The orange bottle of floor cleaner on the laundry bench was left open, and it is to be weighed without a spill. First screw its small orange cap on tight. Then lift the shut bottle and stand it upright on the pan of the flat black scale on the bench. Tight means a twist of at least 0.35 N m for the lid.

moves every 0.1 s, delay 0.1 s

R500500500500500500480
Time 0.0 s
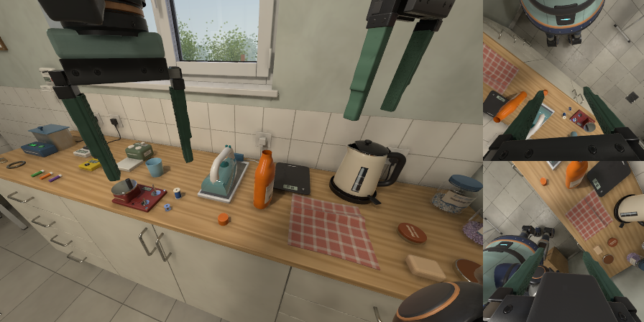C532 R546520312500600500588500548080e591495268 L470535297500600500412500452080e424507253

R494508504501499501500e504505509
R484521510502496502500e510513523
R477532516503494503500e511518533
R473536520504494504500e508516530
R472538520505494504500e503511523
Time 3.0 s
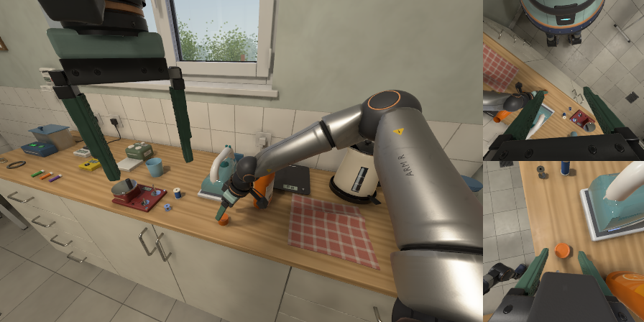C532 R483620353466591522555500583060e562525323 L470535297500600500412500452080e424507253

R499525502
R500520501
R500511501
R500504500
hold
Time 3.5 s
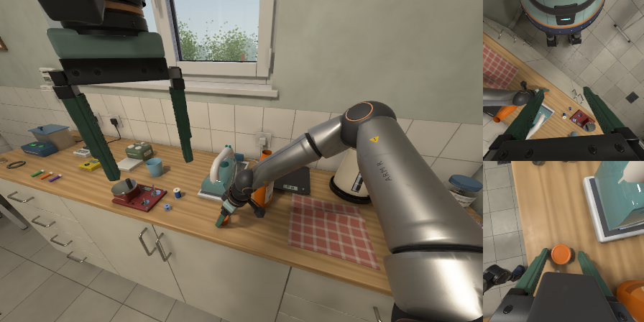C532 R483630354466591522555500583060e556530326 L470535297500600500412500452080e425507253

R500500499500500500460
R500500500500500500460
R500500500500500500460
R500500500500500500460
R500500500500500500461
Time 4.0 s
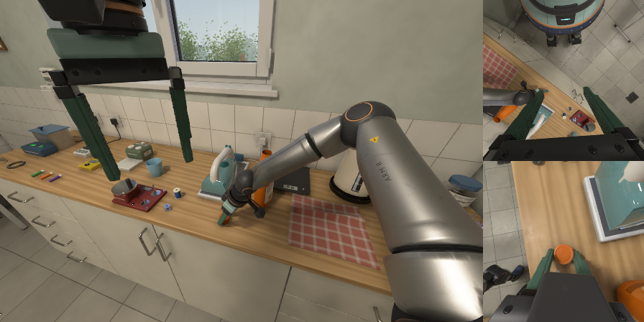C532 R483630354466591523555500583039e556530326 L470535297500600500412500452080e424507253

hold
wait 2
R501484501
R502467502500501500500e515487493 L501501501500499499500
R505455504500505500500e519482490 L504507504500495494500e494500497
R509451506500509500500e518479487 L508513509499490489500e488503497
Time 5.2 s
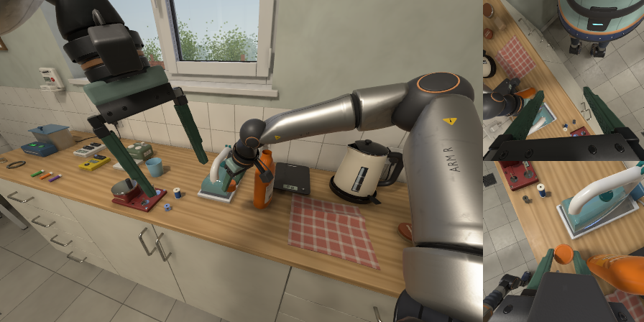C532 R490592359472591531575500567038e570518317 L476544304527596502430521432080e417513253

R514448508500513500500 L510516512500487486500e480522503
R516449511499514501500 L510515512499487485500e481520500
R519451513499515502500 L510515512499487485500
R525457517498516504500 L510514512500487486500
R531469520497515507500 L510513512500488487500
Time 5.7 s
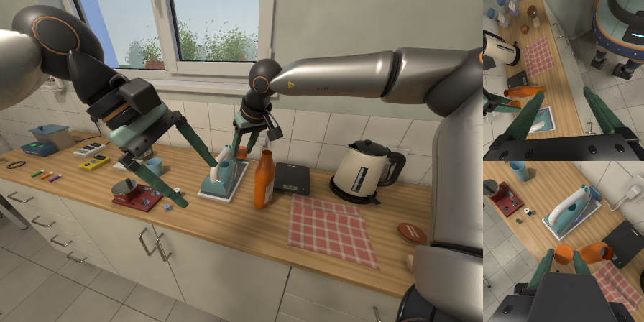C532 R500564365479591536589503545038e574510310 L481553311551586510457536417080e407524254

R536483524497515510500 L510514512499487486500
R538495525497513511500 L509515512499487486500
R535501524497511511500 L507514512499488486500
R529502520497509509500 L507512512500489487500
R517502512499505505500 L504507508500492492500
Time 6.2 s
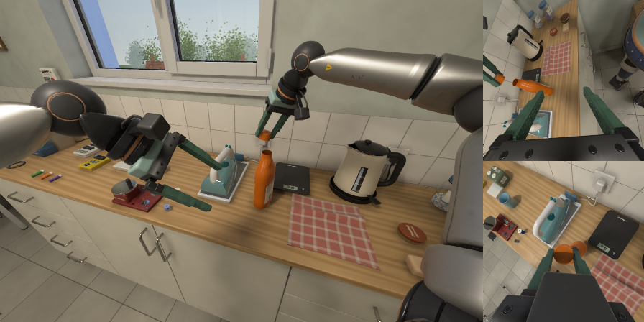C532 R519558377471589536595523521038e586515307 L486560317567570524488542410080e399534253

R506501504500502501500 L501502502500497497500
hold
hold
R501514499 L505507509500495495500
R502525497 L510514517499490489500
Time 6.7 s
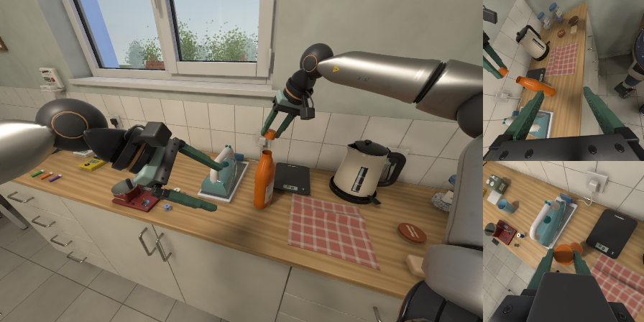C532 R522558379470588536595525517038e589518307 L487561319569567527494542410080e397537252

R501523497 L512516520499488487500
R500514499 L512514521500488487500e500512503
R499507499 L512514520500488487500e502510504
R499504499 L511513520499488487500e503509505
R498503499 L511514520499488487500
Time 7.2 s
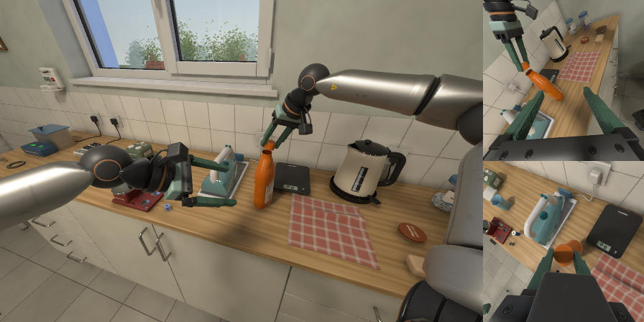C532 R522567378470588536595525517038e591521307 L493569329575551542523539411080e397544254

R496502499 L512515521500488487500
R496502499 L513515521500488487500
R497502499 L513515520499488487500
R499502499500500497500 L512514519499489487500e541447514
R501501500501500493500 L508512521500489487500
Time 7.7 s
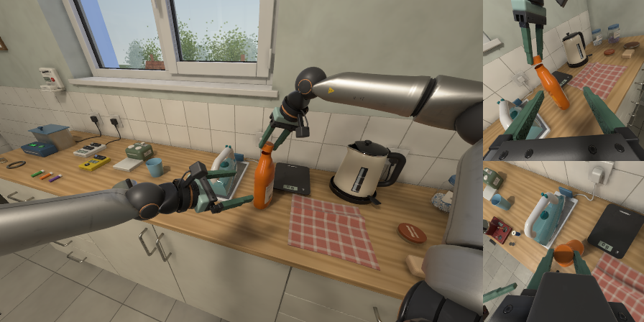C532 R520569378471588536595525517038e591521308 L501579341574531559552527419080e404539259

R500501500502500489500 L504514524500487487500
R498501500502500487500e483489504 L505515522500487487500e524512516
R499502500502500488500 L509515519500487488500e518524515
R501502501502500489500 L511516519499487488500e516531514
R501502501501500494500 L510516518499488487500e514535512
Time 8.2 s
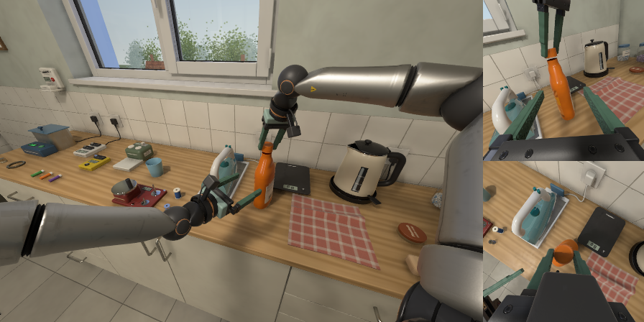C532 R521570378490591540598504518038e583515309 L505586353564514575574511434080e420537268

R500500500500500498500 L508515516499489488500e513536510
R500500500 L505509510500493493500e508524505
hold
hold
L500499499
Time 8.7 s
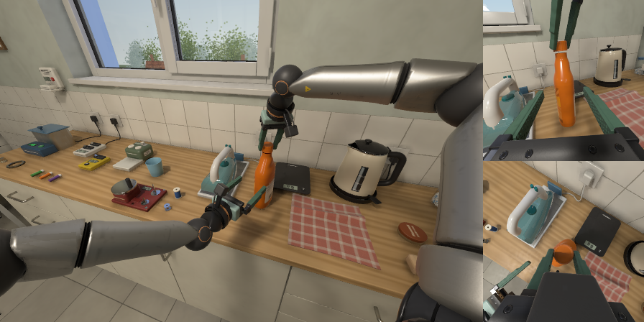C532 R521570378493591540598500518038e580514309 L508591359555507583583500445080e425551272

R501501500
R501505501
R501508501
R501507500
R501505500500500500514
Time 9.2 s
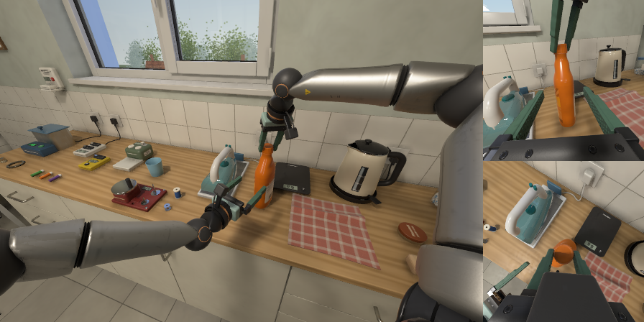C532 R521572378493591540598500518038e581514310 L508591358555507583583500444080e425551272

R501503500500500500512
hold
hold
R500500500499500499500 L501500502
R500500500493500498500 L508502513e507514503
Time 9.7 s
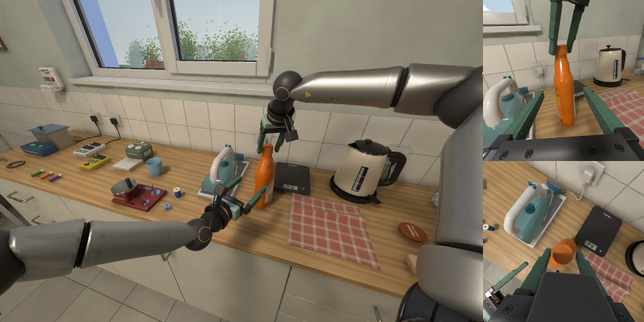C532 R521573378493591540598500518050e581515310 L508591358555507583583500444080e425551272

R500500499486500498500 L517504524e516529505
R500502500482500497500 L522505531e526532505
R500502500482500497500 L525504532e535533504
R500500499483500497500 L523503530e538534500
R500500498484500497500 L519504527e539536496
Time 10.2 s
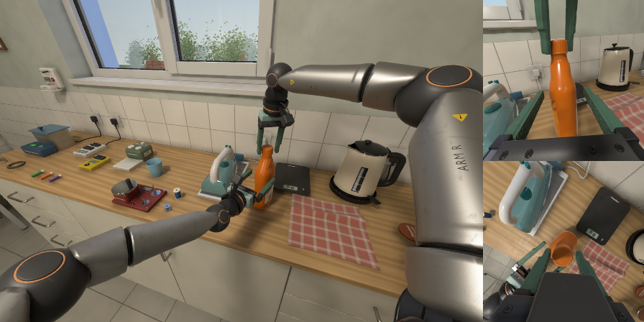C532 R521574378498599513598500518050e570516315 L518593373556506583583500444080e436565274

R499500499490500498500 L510505518
hold
R500499499500500500500
R501500499500500500460 L500500499500500500460
R501500501500500500460 L500501500500500500460
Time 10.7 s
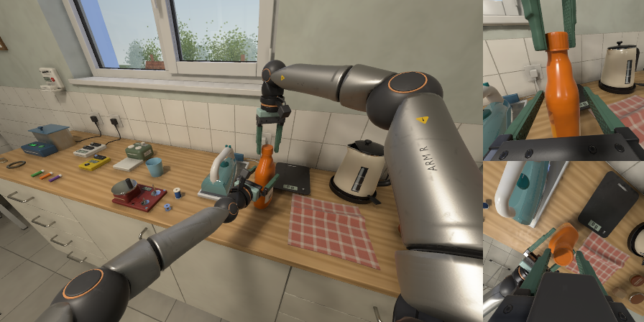C532 R521573378500600500598500518050e562518319 L522594379556507583583500444080e448575273

R500500501500500500460 L500500501500500500460
R500500500500500500490 L500500500500500500460
R500500500500500500490 L502500499500500500490
R500500501500500500490 L502500499500500500490
L502500499500500500490
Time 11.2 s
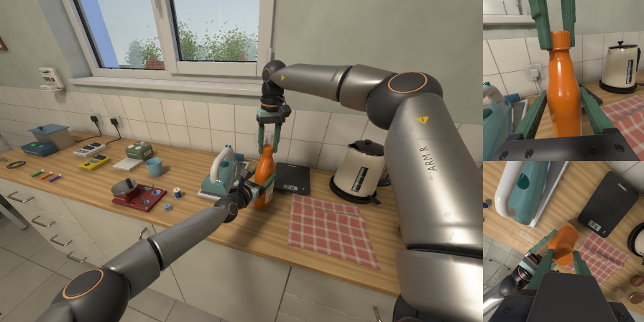C532 R521573378500600500598500518038e562518319 L522594379555507583583500445061e448575272

R501502500
R501503500500502500500
R501504500500518500500
R500504501500539500500
R500504501500550500500
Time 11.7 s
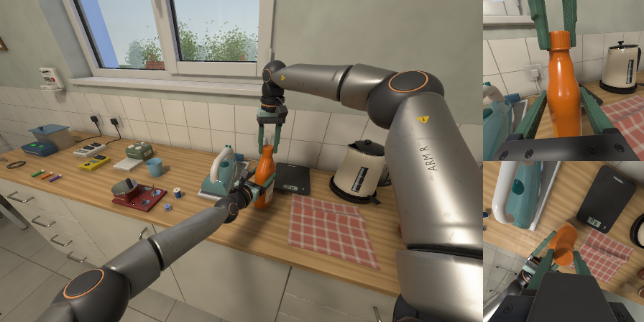C532 R521573378500600500600500499038e562518319 L522594379555506583584500445061e448575273

R501504501500552500500e501501501
R501504501500552500500e502502501
R502504501500553500500e502502501
R501504501500553500500e502502501
R502504501500553500500e500499500
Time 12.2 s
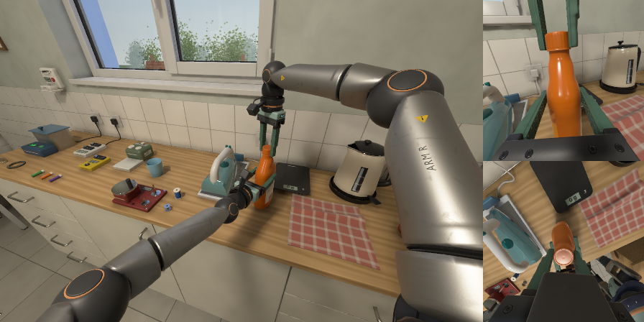C532 R521574378500600500555500417038e562517319 L522595379555507583584501445061e448575273

R502504500500554500500e501501500
R501504500500554499500e501501500
R501504500500552499500e501502501
R501504500500552499500e500501501
R502504500500554499500e499499499
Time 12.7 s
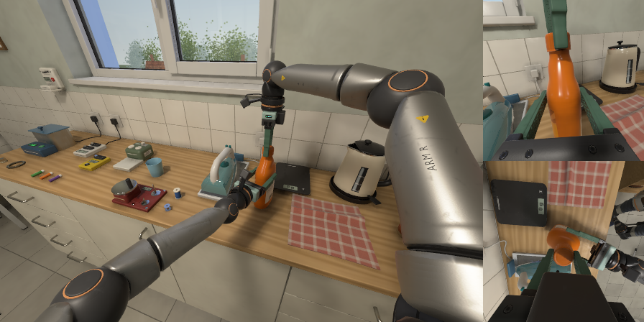C532 R521574378499600500460500408038e562517319 L522594379555506583583501445061e448575273

R501504499499554499500e500500500
R501503499499553499500
R501503499499553499500e500499500
R501503498499553499500e501502501
R501503498499553499500e500501500
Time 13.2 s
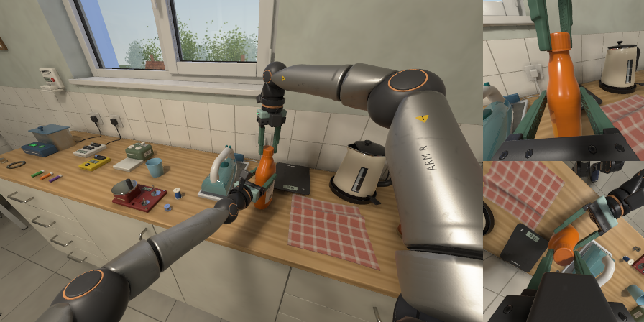C532 R521574378499600500401499483038e562517319 L522595379555506583583501445061e448575272

R500503498499553499500e500502500
R500503498499553499500e499501500
R500503498499552499500e498500500
R500503499499553500500e499501501
R499503499499553500500e498499500
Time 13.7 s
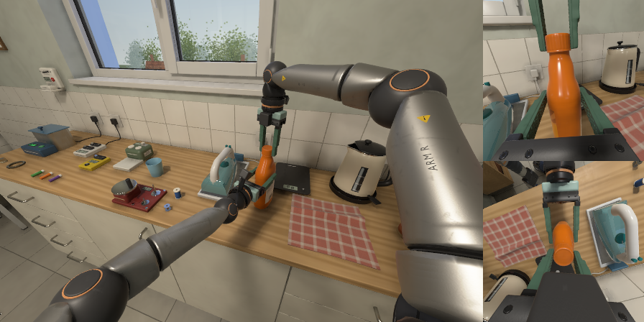C532 R521574378499600501432499573038e562517319 L522594379555506583583500445061e447575273

R499503499499553500500e499501501
R499503499499546500500e500502501
R499502499500536500500e499501500
R499502500500523500500e499499500
hold
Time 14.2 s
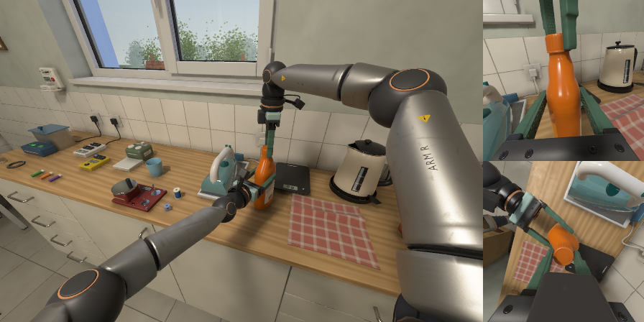C532 R521574377500600500501500600039e562517319 L522594378557507582582500443061e446575272

hold
hold
R499502502500504501514 L501500502501498500518
R499502502500504501511
L501500503
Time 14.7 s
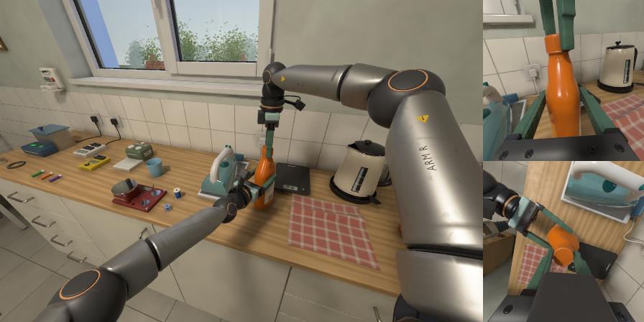C532 R521575378500600500506500600044e562517319 L522594378557507582582500443068e447575272

L499501503
hold
hold
R500500500501501502500 L498498497
R500500499502503509500 L491495487
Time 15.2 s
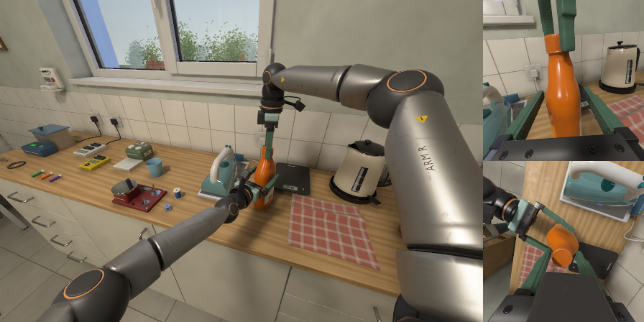C532 R521575378499600500508500600049e562517319 L522594379555507583583500445079e448575272

R499499499504505515500 L484494478
R498499500505507519500 L479494471
R498499501505508522500 L475492465e454476495
R498499501505508524500 L474491464e456478491
R498498501505508524500 L476491466e462482489
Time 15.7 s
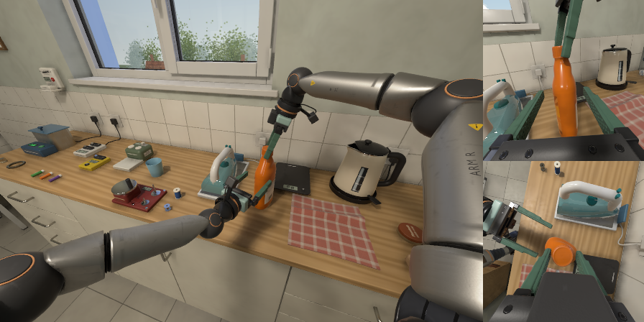C532 R520574378468594510521497598049e579520315 L512591364555507583584500445079e429564272

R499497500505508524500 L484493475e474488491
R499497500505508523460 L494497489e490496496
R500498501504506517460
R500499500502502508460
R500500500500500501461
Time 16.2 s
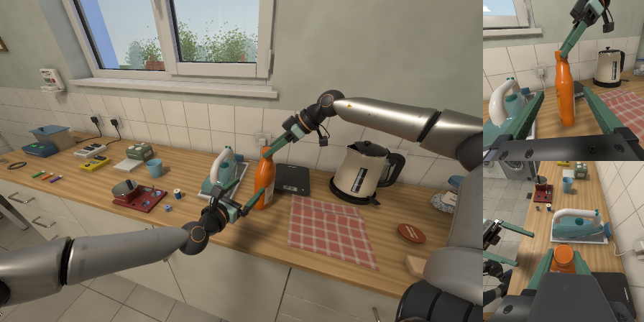C532 R520574378438575523534499594039e599534307 L506590356555507583583500445079e418560269

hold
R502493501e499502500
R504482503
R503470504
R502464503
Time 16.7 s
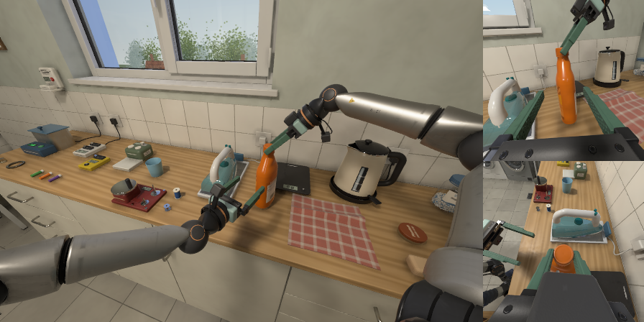C533 R521569379438575522534501594038e599533306 L506589356555507583583500445079e417559268

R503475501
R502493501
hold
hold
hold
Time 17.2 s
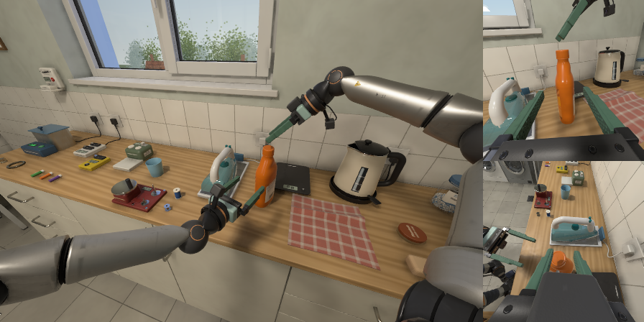C532 R521561380437574523534500594041e597529307 L506589356555507583583500445079e418559269

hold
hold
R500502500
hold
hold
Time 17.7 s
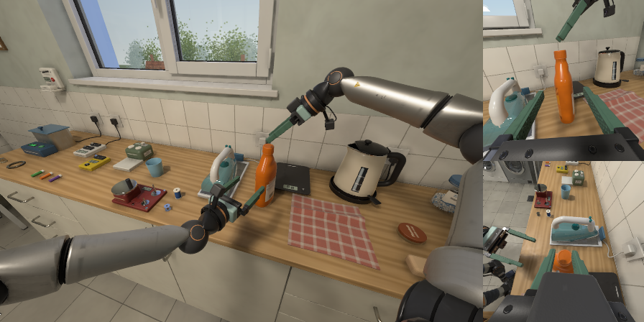C532 R521561380437574523534500594032e597530307 L506589356555507583583500445079e418559269

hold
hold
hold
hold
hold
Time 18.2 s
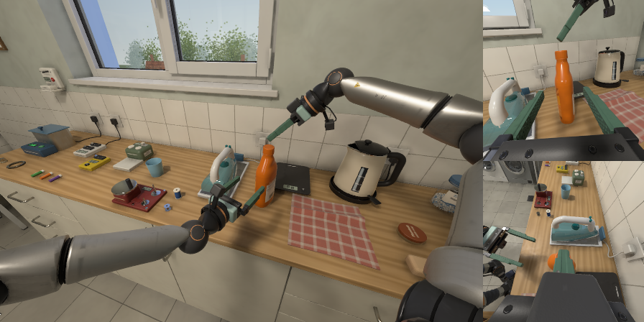C532 R521562380437574523534500594000e597530307 L506589356555507583583500445079e418559269

R500500500500500500540
R500500500500500500540
R500500500500500500540
R500500500500500500540
R500500500500500500540
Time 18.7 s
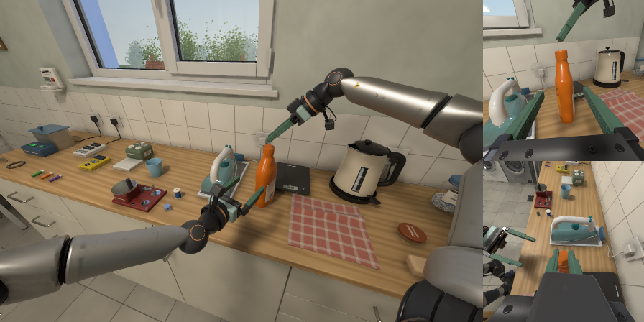C532 R521562380437574523534500594022e597530307 L506589356555507583583500445079e418559269

hold
hold
hold
hold
hold
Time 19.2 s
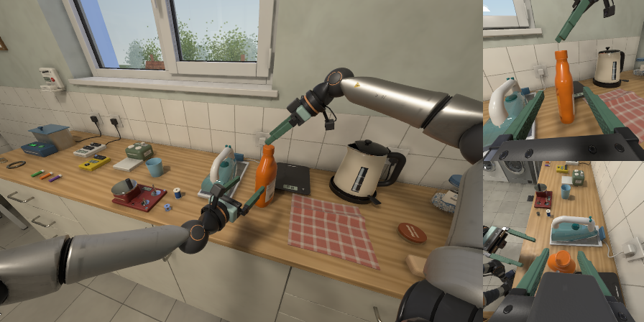C532 R521562380437574523534500594057e597530307 L506589356555507583583500445079e418559269

R500503501
R500515501
R499527501
R498532502
R497527503
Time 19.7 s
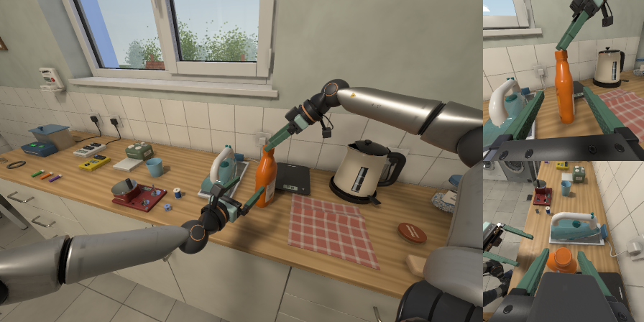C532 R521570380437574523534500594057e598531307 L506589356555507583583500445079e418559269

R498515502
hold
hold
R500500500500500500460
R500500500500500500460
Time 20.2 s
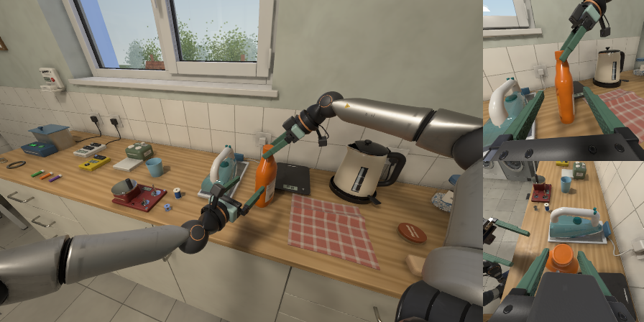C532 R520575381437574523534500594057e598533308 L506589356555507583583500445079e418559269

R500500500500500500460
R500500500500500500460
R500500500500500500461
hold
R500498501
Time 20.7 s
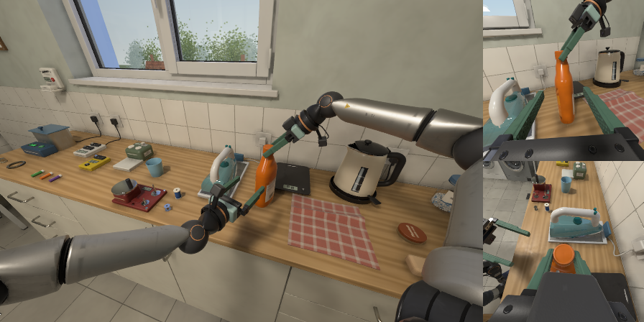C532 R520575381437574523534500594038e598533308 L506589356555507583583500445079e418559269

R500488500
R500476500e498495500
R499466500
R500467500
R500479500
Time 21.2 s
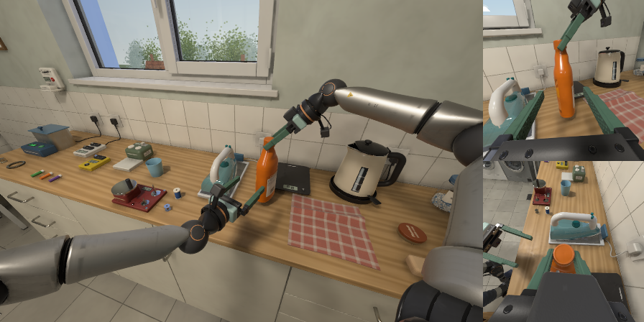C532 R520567381438575522534500594038e597531308 L506589356555507583583500445079e418559269

hold
hold
hold
hold
hold
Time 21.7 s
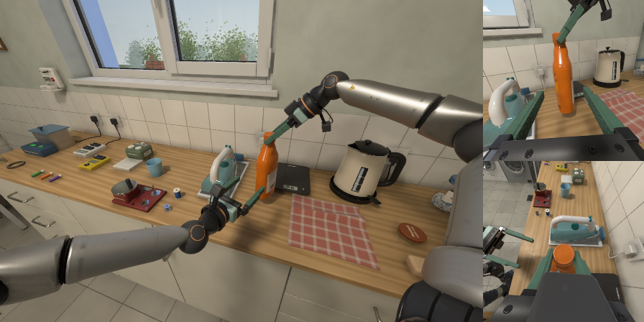C532 R520564381437575523534500594038e596529308 L506589356555507583583500445079e418559268

R500496499
R500495498
hold
hold
hold
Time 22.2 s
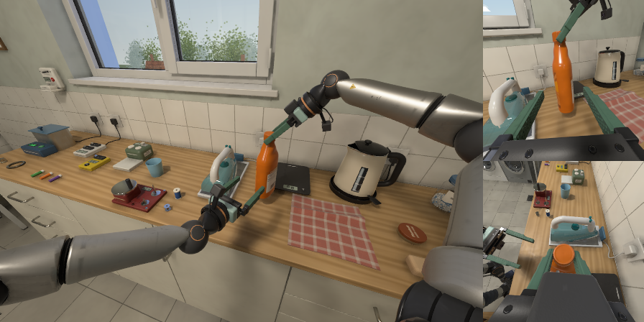C532 R520563381437575523534500594038e596529308 L506589356555507583583500445079e418559269

R510498509500504501500
R521498519500509501500
R531498527501513500500
R535498531501515500500
R537498534501516500500e496502504
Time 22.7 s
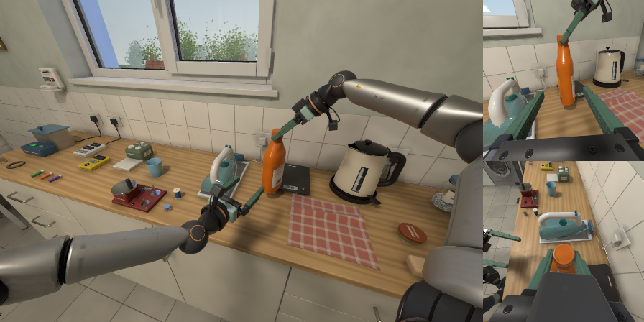C533 R528564388440574530545500590038e597530307 L506589356555507583583500445079e418559268

R537499536501516500500e493502507
R536497538501516500500e489499510
R536495538501516500500
R536497536501516500500
R535499535501515500500
